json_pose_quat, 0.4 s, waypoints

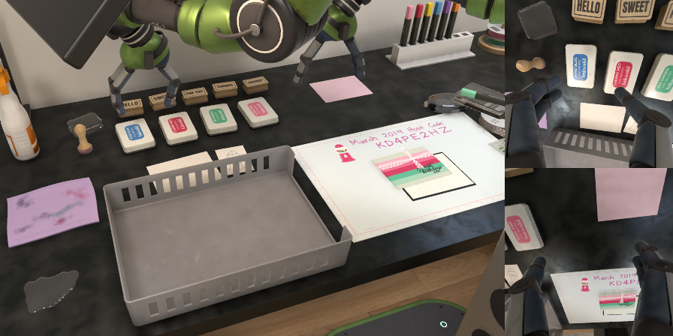R 482 87 99, 1 1 -100, -2 -100 -1, 126, tips 0 -75 146, 12 74 147, -12 74 147. L 511 481 96, 9 12 -99, 2 -99 -12, 78, tips 0 47 146, 12 -48 147, -12 -48 147. Camera -361 566 623, 73 -26 -63, -34 -94 0
{"right": {"position": [0.482, 0.087, 0.099], "rotation": [0.007, -1.000, 0.009, -0.007], "gripper": 0.126, "thumb": [0.000, -0.075, 0.146], "index": [0.012, 0.074, 0.147], "middle": [-0.012, 0.074, 0.147]}, "left": {"position": [0.511, 0.481, 0.096], "rotation": [0.061, -0.997, -0.008, -0.044], "gripper": 0.078, "thumb": [0.000, 0.047, 0.146], "index": [0.012, -0.048, 0.147], "middle": [-0.012, -0.048, 0.147]}}

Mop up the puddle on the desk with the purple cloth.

{"right": {"rotation": [0.008, -1.000, 0.009, -0.008]}, "left": {"position": [0.472, 0.535, 0.095], "rotation": [0.099, -0.961, -0.248, -0.069], "gripper": 0.066, "thumb": [0.000, 0.045, 0.146], "index": [0.012, -0.044, 0.147], "middle": [-0.012, -0.044, 0.147]}}
